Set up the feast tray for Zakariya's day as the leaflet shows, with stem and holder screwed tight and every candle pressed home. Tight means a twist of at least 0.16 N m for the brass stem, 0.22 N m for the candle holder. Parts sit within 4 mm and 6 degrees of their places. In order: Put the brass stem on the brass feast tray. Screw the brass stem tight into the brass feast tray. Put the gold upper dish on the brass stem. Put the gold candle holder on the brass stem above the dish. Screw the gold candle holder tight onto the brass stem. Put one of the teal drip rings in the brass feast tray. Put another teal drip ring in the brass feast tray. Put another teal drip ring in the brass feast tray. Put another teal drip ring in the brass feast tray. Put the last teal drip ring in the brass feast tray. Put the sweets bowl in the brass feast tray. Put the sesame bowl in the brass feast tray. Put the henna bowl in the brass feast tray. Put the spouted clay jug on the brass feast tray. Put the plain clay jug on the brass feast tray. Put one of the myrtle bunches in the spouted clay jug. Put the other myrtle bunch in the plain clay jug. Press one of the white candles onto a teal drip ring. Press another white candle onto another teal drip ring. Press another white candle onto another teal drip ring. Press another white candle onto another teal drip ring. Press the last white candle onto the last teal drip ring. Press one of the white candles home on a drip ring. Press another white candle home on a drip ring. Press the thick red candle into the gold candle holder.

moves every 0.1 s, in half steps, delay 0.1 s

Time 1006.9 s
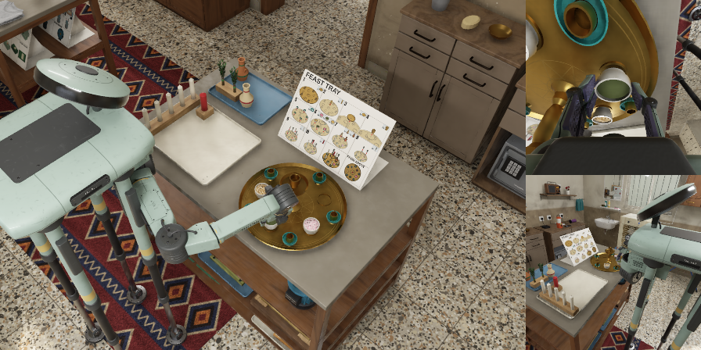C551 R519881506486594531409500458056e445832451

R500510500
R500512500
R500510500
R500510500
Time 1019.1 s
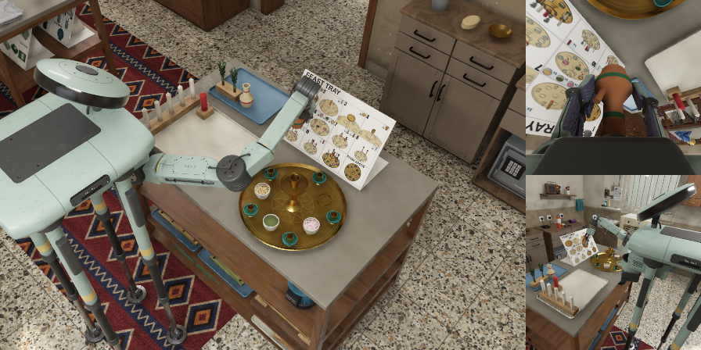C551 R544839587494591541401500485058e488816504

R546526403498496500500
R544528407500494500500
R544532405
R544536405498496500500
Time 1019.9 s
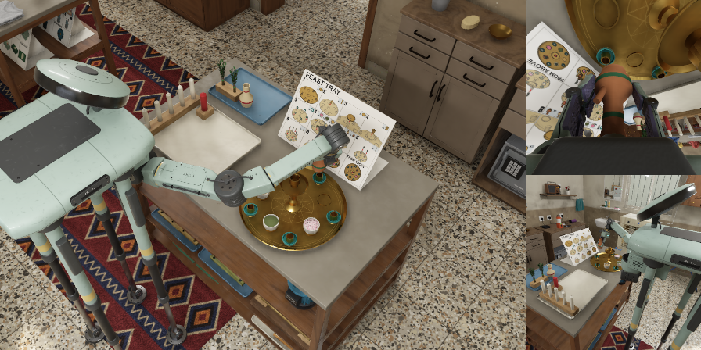C551 R563854547491591540402499479058e486823495

R529576438
R519580459
R510576481
R504564494
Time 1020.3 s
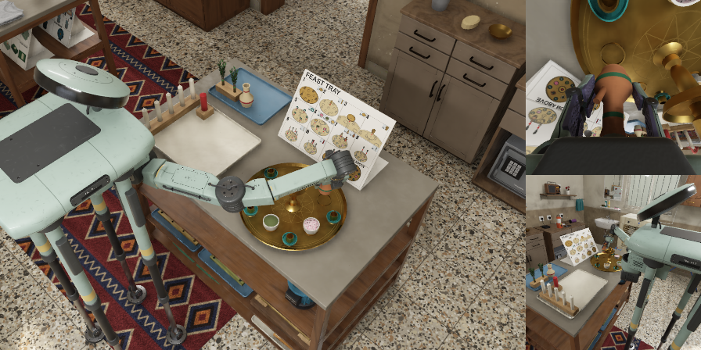C551 R568870535491591540402500478058e487830494

R500546498
R500526500500500500500
R500512500
hold
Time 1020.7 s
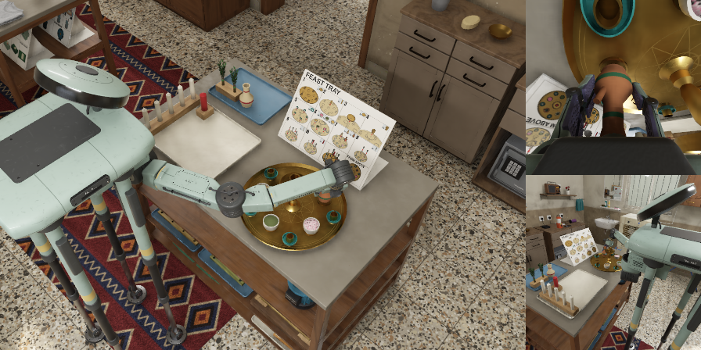C551 R569879535491591540402500478058e486835493

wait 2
R500500500
hold
R500504500
R500508500
R500510500
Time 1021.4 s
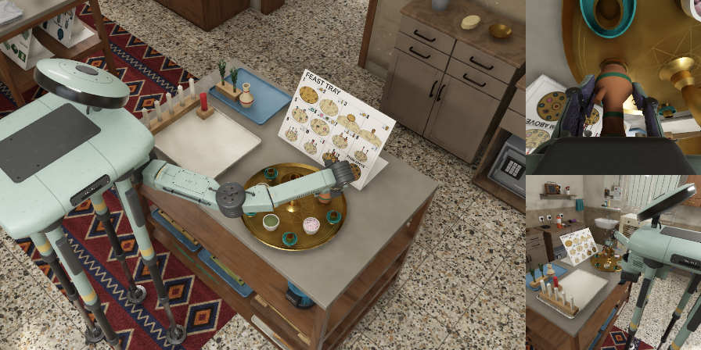C551 R569880535491591540402500478058e486836493

R500510500
R500510500
R500508500
hold
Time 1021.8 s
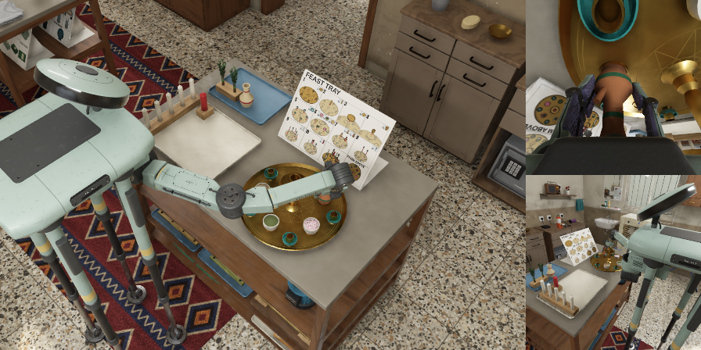C551 R569882535491591540402500478058e486837493

R500500500
R500498500
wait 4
R500498500500500500514
R500498500500500500512
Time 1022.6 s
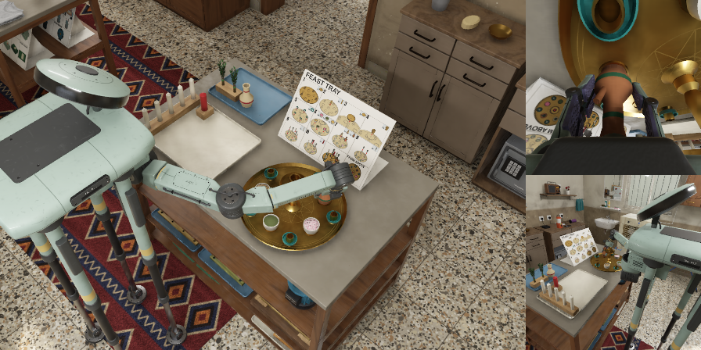C551 R569882535491591540402500478058e486837493

hold
hold
R500496500
R500478500
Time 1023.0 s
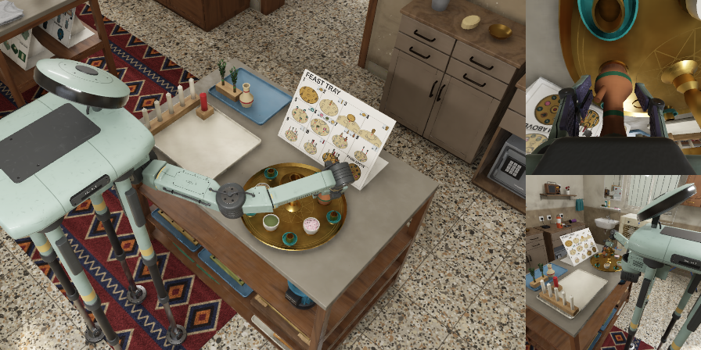C551 R569882535491591540402500478070e486836493

R498454500
R498424502
R495404508500498500500
R486398527500494500500
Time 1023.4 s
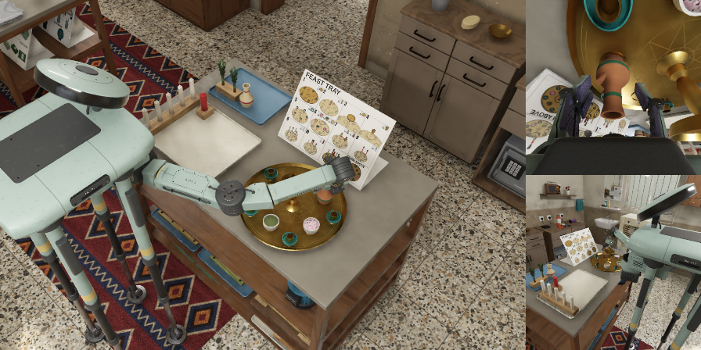C551 R568872535491591540402500478070e486832494

R474406548500488500500
R462422567500484500500
R456438579500482502500
R451452586500480502500
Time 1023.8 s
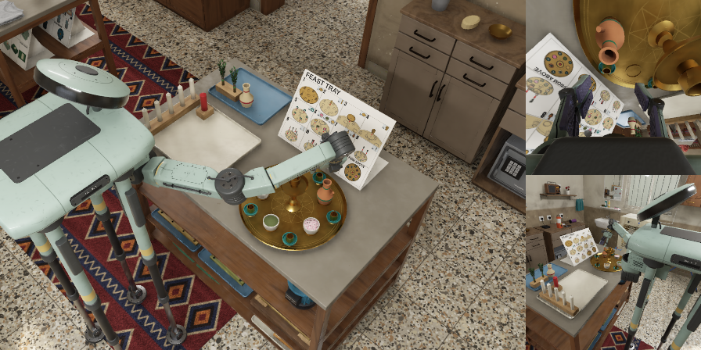C551 R563852545489592539404500471070e487822497

R446462592500478502500
R446470594500478500500
R446476594500480500500
R446482594500480500500e504476528
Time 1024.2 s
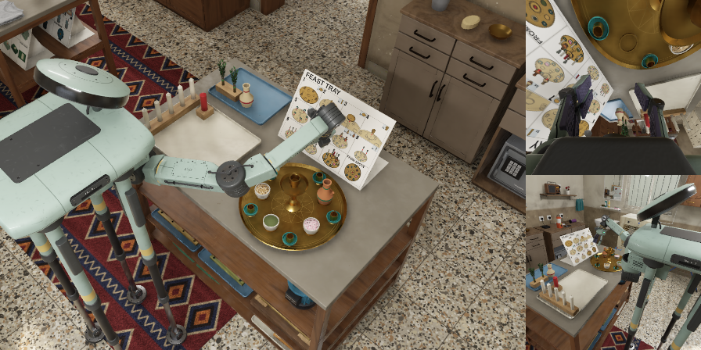C551 R552843564483592536410500456070e488818502

R444486598500478500500e507474537
R444488596500478500500e509484543
R446492596500478500500e510492549
R446494596500478500500
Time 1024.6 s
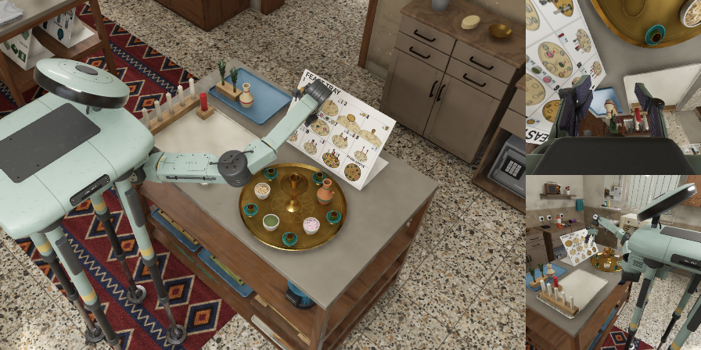C551 R540840584478592532418500443070e490814510

R444496598500478500500
R444498596500478500500
R446500596500478500500
R446504598500478500500
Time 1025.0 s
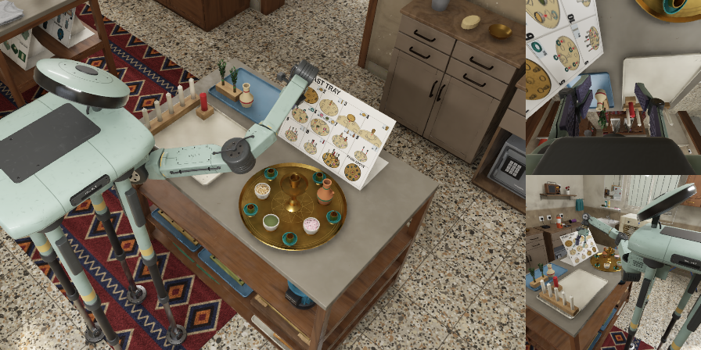C551 R529839605473592527429500430070e492813523

R446506596500478500500
R444508598500478498500
R444508598500478498500
R444512598500478498500
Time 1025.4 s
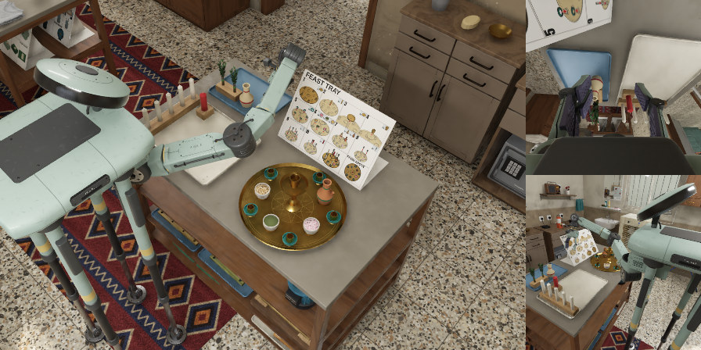C551 R517840626469593522441499419070e492813540

R446516594502480500500
R446522594502480500500
R448526592500480500500
R449534590500480498500
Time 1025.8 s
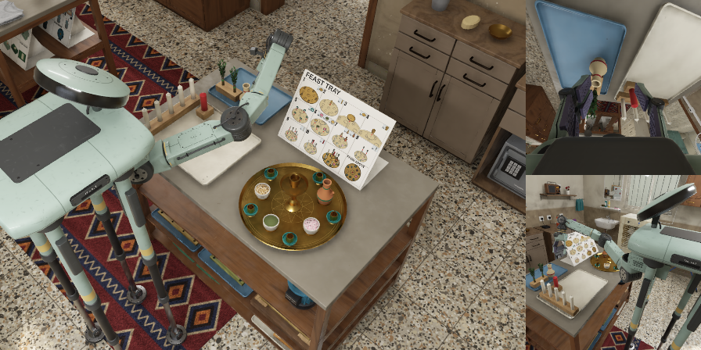C551 R505844647466593517455499411070e488814559

R456542577502484498500
R469548556
R481550533
R493538513500500500500
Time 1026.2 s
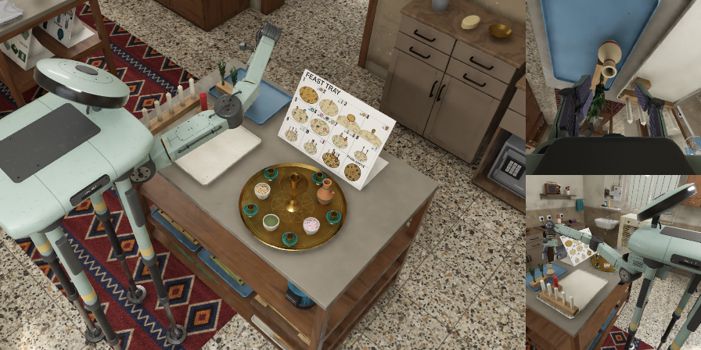C551 R496852663465593513465500406070e482818576

R498526504
R500512500
R500506500
R502500500
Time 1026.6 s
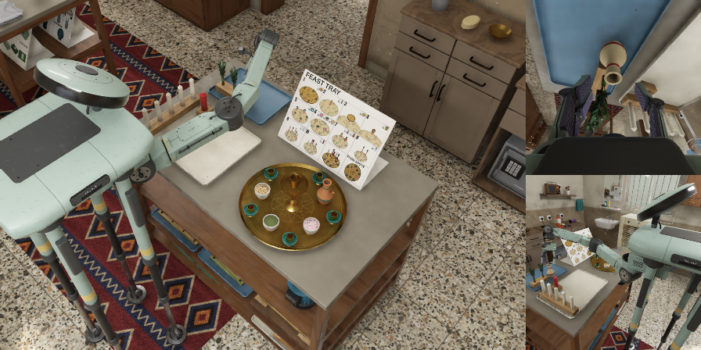C551 R495859665464593512466499406070e482821576

hold
hold
R500502500
R500518498
R500540498
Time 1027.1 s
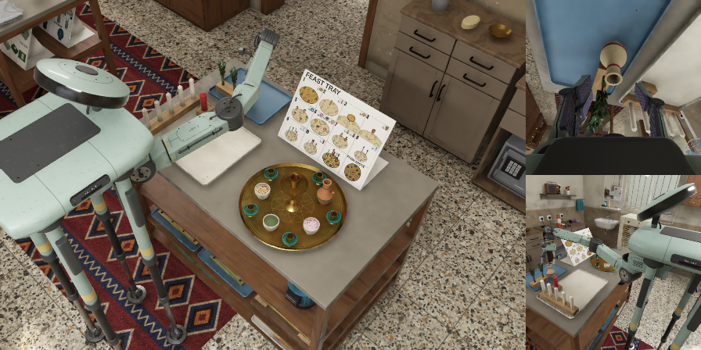C551 R495859665465593513465500406070e482821576

R502564500
R500578500
R500576500
R500562500
